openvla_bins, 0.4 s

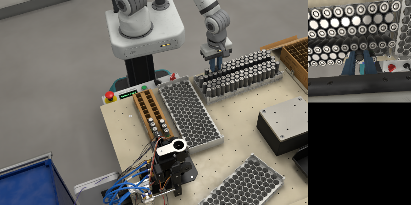R 243 -141 1489, 9 64 76, -94 32 -15, 17. Camera 1144, -9 -65 -76

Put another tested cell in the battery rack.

128 130 130 128 128 128 0
